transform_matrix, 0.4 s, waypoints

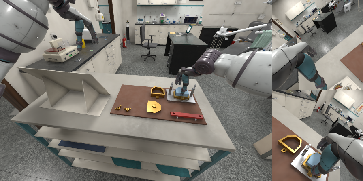R 834 -97 97, -1 2 -100, 96 29 0, 78, tips 21 9 153, 30 107 154, 6 107 155. L 736 458 349, 0 0 -100, -100 0 0, 119, tips 21 14 152, 30 -130 154, 6 -130 154. Camera 222 23 508, 75 23 -63, 29 -96 0
right matrix: -0.288 0.958 -0.005 0.834 0.957 0.288 0.020 -0.097 0.020 0.001 -1.000 0.097; gripper: 0.078; thumb: 0.021 0.009 0.153; index: 0.030 0.107 0.154; middle: 0.006 0.107 0.155
left matrix: 0.000 -1.000 0.000 0.736 -1.000 0.000 0.001 0.458 -0.001 0.000 -1.000 0.349; gripper: 0.119; thumb: 0.021 0.014 0.152; index: 0.030 -0.130 0.154; middle: 0.006 -0.130 0.154

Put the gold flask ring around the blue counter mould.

right matrix: -0.310 0.951 -0.003 0.830 0.951 0.310 0.000 0.033 0.001 -0.003 -1.000 0.097; gripper: 0.077; index: 0.029 0.107 0.154
left matrix: 0.000 -1.000 0.000 0.736 -1.000 0.000 0.000 0.460 0.000 0.000 -1.000 0.348
